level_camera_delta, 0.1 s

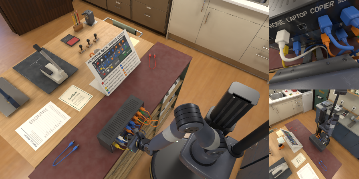R -47 1096 405, -64 63 44, 56 0 83, 15. Base. Camera 2005, 0 82 58, 100 0 0

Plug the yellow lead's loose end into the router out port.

R501500499500500500485 B500500500
